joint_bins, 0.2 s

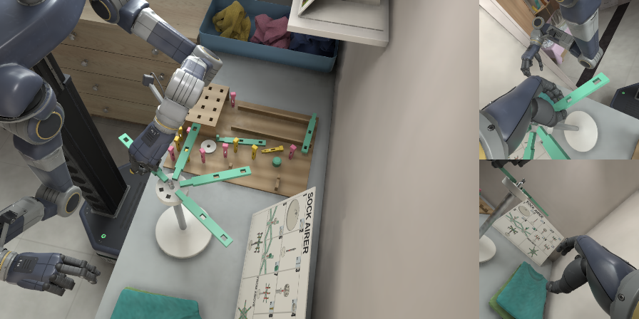R joints 105 18 -10 109 85 -108 -65, 255 -476 1046, 59 -2 -81, 80 21 57, 70, tips 15 4 125, 24 89 126, 6 89 125, -10 40 66, -21 39 60. L joints -15 68 -47 79 84 -95 -36, 313 -182 1100, -5 -2 -100, 53 85 -4, 16, tips 14 -31 124, 23 -63 125, 6 -62 125, -10 -43 56, -22 -42 51. Torso joints 628. Base. Camera 623 -575 1893, -10 50 -86, 97 25 3

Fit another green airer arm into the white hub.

128 128 128 128 128 128 128 188 128 128 128 128 128 128 128 128 128 128 128 128 128 128 128 128 128 128 128 128 128 128 9 126 142 133 129 121 130 128 121 131 128 128 128 128 128 128 128 128 128 128
